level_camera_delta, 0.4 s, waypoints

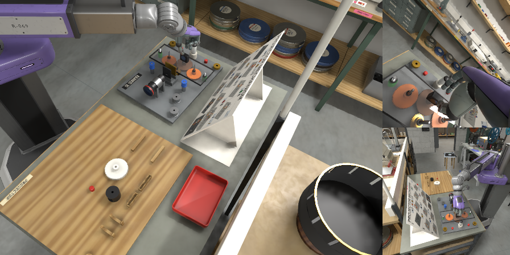R 25 737 866, 7 100 -5, 57 0 82, 26, tips 15 27 122, 24 68 123, 6 68 123, -9 31 78, -19 32 70. Base. Camera 842, 5 83 56, 100 -6 0

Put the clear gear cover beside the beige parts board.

R495523502500500500497t500502500i500498500m500497500r500500499l500500501 B500500500
